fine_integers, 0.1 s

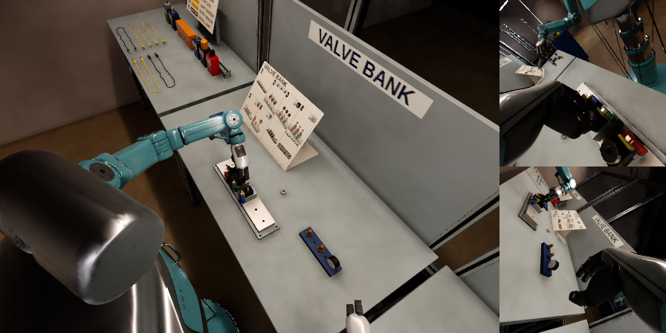R 481 -260 172, 50 18 -85, 45 78 44, 30, tips 15 24 125, 24 69 125, 6 69 125. L 463 333 106, 0 -4 -100, 11 99 -4, 15, tips 19 -32 124, 25 -65 126, 6 -58 125. Base. Camera 182 -229 977, 30 53 -79, 87 -49 0
48102,-25978,17207,7886,25367,4682,2983,1513,2424,12483,2377,6905,12542,637,6909,12527,46266,33300,10587,1744,31346,-690,1470,1851,-3173,12424,2538,-6464,12569,590,-5824,12452,0,0,0

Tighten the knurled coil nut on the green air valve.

48074,-25987,17224,7885,25364,4680,3005,1471,2402,12439,2351,6939,12557,640,6913,12523,46010,33294,10691,306,31399,-442,1604,1885,-3143,12405,2532,-6615,12570,589,-5986,12454,0,-3,1
